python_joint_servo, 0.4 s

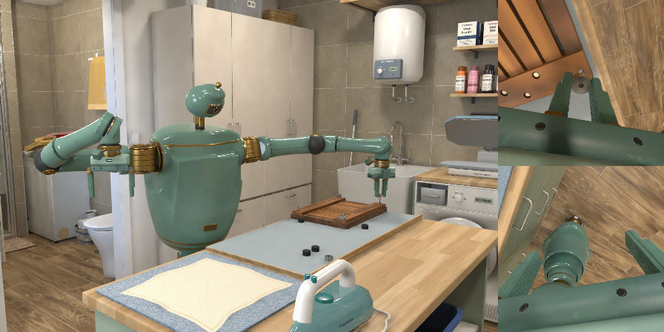R joints 100 102 -59 133 -127 147 -173, 267 -420 212, 0 0 -100, -50 -87 0, 110. L joints 114 76 -111 44 131 -107 160, 400 721 89, 0 -1 -100, 35 94 -1, 23. Torso joints 289. Base. Camera 1646 -877 497, -81 58 -14, 58 81 0
right.servo_j([1.740, 1.779, -1.036, 2.328, -2.210, 2.557, -3.021])
right.gripper.move(0.110)
left.servo_j([1.998, 1.334, -1.940, 0.761, 2.295, -1.875, 2.793])
left.gripper.move(0.023)
torso.move(0.289)
base.move(0.000, 0.000, 0.000)

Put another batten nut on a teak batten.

left.servo_j([1.978, 1.342, -1.939, 0.777, 2.284, -1.836, 2.774])
left.gripper.move(0.000)
